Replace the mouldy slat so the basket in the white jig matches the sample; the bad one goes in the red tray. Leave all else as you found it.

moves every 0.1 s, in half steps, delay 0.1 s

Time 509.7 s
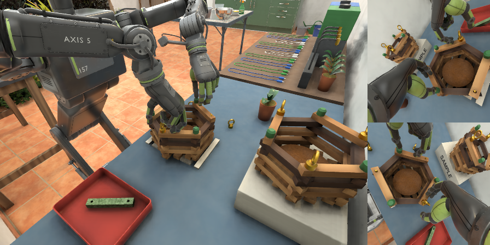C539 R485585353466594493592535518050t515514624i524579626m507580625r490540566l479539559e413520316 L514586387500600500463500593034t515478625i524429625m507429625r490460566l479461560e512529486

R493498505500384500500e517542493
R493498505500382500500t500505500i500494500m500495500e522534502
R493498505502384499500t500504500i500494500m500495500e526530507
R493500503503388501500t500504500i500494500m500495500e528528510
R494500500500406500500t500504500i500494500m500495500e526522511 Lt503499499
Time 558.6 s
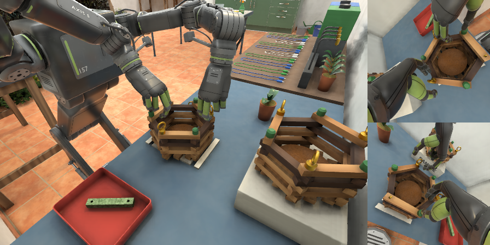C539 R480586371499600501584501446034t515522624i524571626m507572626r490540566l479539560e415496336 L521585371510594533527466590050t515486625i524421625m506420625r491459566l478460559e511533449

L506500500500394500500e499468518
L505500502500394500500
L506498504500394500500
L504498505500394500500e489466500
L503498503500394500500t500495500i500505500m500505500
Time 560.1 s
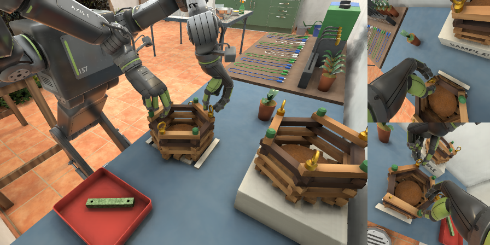C539 R480586371499600501584501446034t515523625i524571626m507572626r490540566l479539560e415496336 L522585372470594485415466459020t515472625i524437626m506437625r491459566l478460559e504518444

Rt502499501 Lt500495500i500506500m500505500
Rt502499500 Lt500495500i500506500m500505500
Lt500495500i500506500m500505500
Lt500495500i500506500m500505500
Lt500494500i500506500m500500499
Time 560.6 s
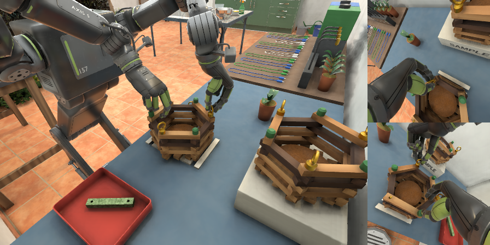C539 R480586371499600501584501446034t515522624i524571626m507572626r490540566l479539560e415496336 L522585372470594485415466459005t515465625i524445626m506443626r491459566l478460559e504518444

Lt500494499i500501499m500499499
Lt500494498i499504498m500505498
Lt501489496i498507497m500508498r500500497l501500498
Lt501490496i498508497
Lt501489496i498508497l501499497
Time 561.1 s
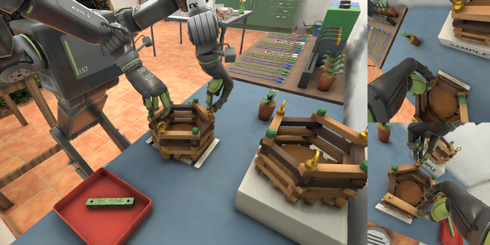C539 R480586371499600501584501446034t515522624i524571626m507572626r490540566l479539560e415496336 L522585372470594485415466459002t515463625i524446626m507444626r491459564l479460558e504518444

Rt503500501 L497498499501512502500t501488496m499506497r499500497
L497498497499536503500t501486495m499507497l500500498
L497498497498564501500t502485494i497509496m499507496r500500497l500500498e510502520
L496498495498588501500t502484494i497510496m499508496r500500497l500500498
L496498495498602501500l500499498e517514526
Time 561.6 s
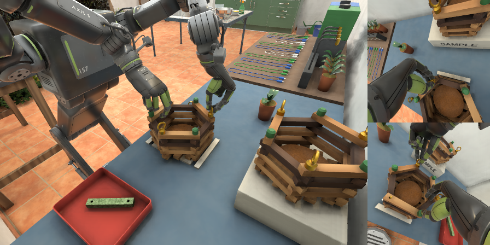C539 R480586371500600501584501446035t515522624i524571626m507572626r490540566l479539560e415496336 L522585371466594500406466499001t516462624i524445626m507445625r490460560l479460554e506519448

L494498496498608501500i498511496r500499497l500499498
L492498497498608501500l500499498
L490498497500608500500e515528516
L490498497500608500500t501485494r500499499e512528508
Rt504501501 L489498500499608503500e512534502
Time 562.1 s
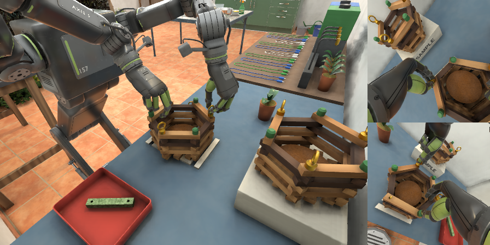C539 R480586371499600501584501446035t515522624i524571626m507572626r490540566l479539560e416496336 L521585371483594529450466579001t516462624i524446626m506445625r490459557l478458552e510525453

L490498502499606503500e509534494
L490498502500608500500r499499499l500500499e504532488
L491498504500608500500e502534478
L491498506501606502500e498528473
L494498507501606502500t501486495i497509496m499506497e493520466
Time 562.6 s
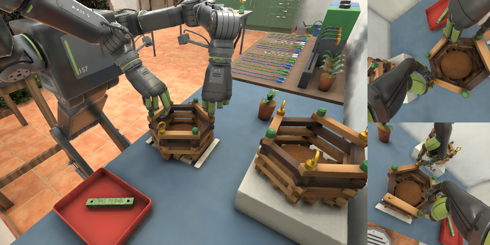C539 R480586371499600501584501446034t515522625i524571626m507572626r490540566l479539560e415496336 L521585371515594531541466585001t515462624i524446626m506445625r490457556l478458551e511534449

L495496509500608500500t502485495i497510496m499507497e490514465
L497496508500596500500t501489496i498508497m500505498
Rt503500500 L500496504500576500500
L500498504500548500500t501494499i499504499m500502499
L501498502500522500500t499500500i499500500m499500500
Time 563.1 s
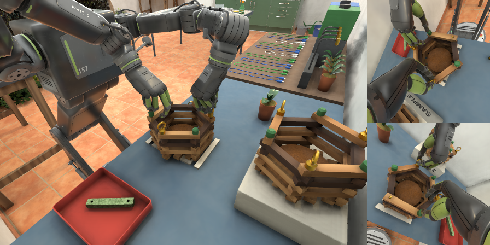C539 R480586371500600501584501446034t515523625i524571626m507572626r490540566l479539560e415496336 L521585372532594511589467532002t515463624i524445626m507446625r490457556l478458551e509537442

L501496502t500502500i500498500m499497500
L501498502t500504500i500496500m500495500
Rt502500500 Lt500510500i501487500m500489500r500501502l500501501
Lt500521500i500477498m500479500r501503503l501502505
Rt502500500 Lt500518500i500480499m500481500r500502506l501501504
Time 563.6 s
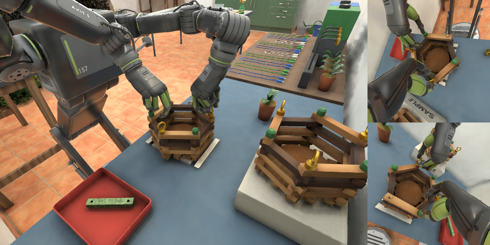C539 R480586371500600501584501446034t515522624i524571626m507572626r490540566l479539560e416496336 L521585372532594510590466529027t515474625i524431626m506433625r490459558l478460552e508537441

Li500489499r500501504l501502504
Li500498500r500500503l501501504
Lr500500502l500501504
Lr500500502
Rt503500501 Lr500500502
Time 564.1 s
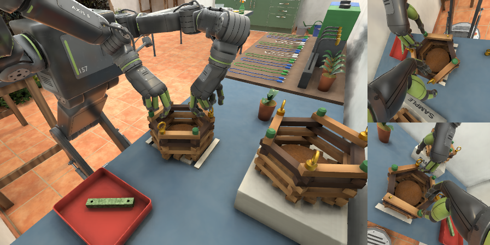C539 R480586371500600501584501446034t515522624i524571626m507572626r490540566l479539560e416496336 L521585372532594510590466529050t515486625i524421625m506421625r490460563l478461559e508537441

L499498498500486500500r500500502
L498498496502462499500r500500502
L500498496502436499500e505490522
L503498497499412498500
L506498498500400500500
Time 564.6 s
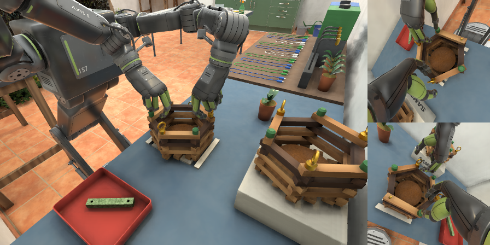C539 R480586371500600501584501446034t515522624i524571626m507572626r490540566l479539560e416496336 L521585371525594524567465566050t515486625i524421625m506421625r490460566l478461559e510535445

Rt502500501 L506500498500394500500e508480529
L506500498500394500500
L504498500500394500500
L504498500500394500500e497468519
L505498502500394500500
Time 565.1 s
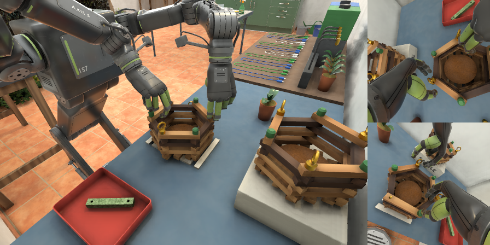C539 R480586371499600501584501446034t515523624i524571626m507572626r490540566l479539560e415496336 L521585371493594534480465592050t515486625i524421625m506421625r490460566l478461559e511529452

L505498502500394500500
L504500505500394500500e487464494
L502500506500394500500t500495500i500505500m500505500
L502498506500394500500
L502498506502392499500t500495500i500504500m500505500e482476473
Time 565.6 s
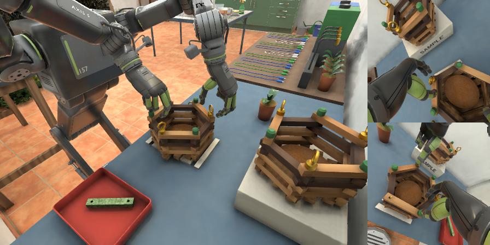C539 R480586371500600501584501446034t515523625i524571626m507572626r490540566l479539560e415496336 L522585372468594511412466532043t515483625i524425625m506424625r490460566l478461559e507521451

L500498506502392499500t500495500i500504500m500505500
L500498504500404500500t500496500i500504500m500505500
L498500505500424500500t500495500i500504500m500505500e485490474
L500498504502450499500t500495500i500504500m500505500
L498496501t500495500i500504500m500505500
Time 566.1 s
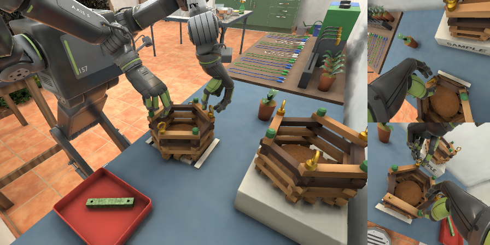C539 R480586371499600501584501446034t515523625i524571626m507572626r490540566l479539560e416496336 L522585372470594485415466460029t515476625i524431625m506432625r490460566l478461559e503517444

L498498501500496500500t500495500i500504500m500505500
Lt500495500i500504500m500505500
Lt500495500i500504500m500505500
L500500500t500495500i500504500m500505500
Lt500495500i500504500m500505500
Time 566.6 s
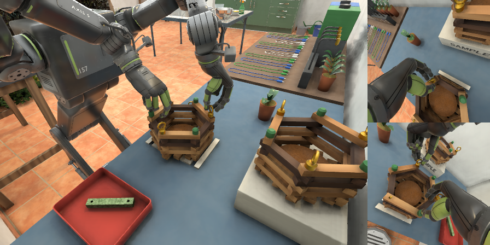C539 R480586371500600501584501446034t515523625i524571626m507572626r490540566l479539560e416496336 L522585372470594485416466458015t515468625i524437625m506440625r490460566l478461559e503517444

Lt500495500i500504500m500505500
Lt499495500i500504500m500505500
L498498501t499494500i500504500m500499500
Rt503499500 Lt500499499i500505500m500499499
Lt500500499i500505500
